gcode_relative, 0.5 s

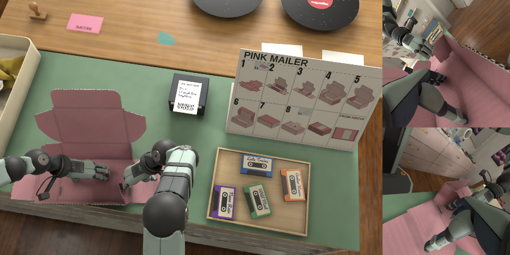R 482 -107 32, 0 0 -100, -31 95 0, 57, tips 12 -10 103, 13 82 105, 5 37 62, -8 34 55. L 499 46 14, 1 -1 -100, -11 99 -1, 81, tips 12 10 103, 18 -88 105, 3 -90 105, -11 -90 103. Base. Camera 224 -263 1100, 38 0 -92, 1 -100 1

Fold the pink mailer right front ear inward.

T1 G91 G1 X-2.2 Y5.5 Z-1.8 A-0.4 B0.0 C1.6 S56.3
T1 M100 (index) 0.0 -2.1 0.4
T2 G91 G1 X0.1 Y0.3 Z-0.1
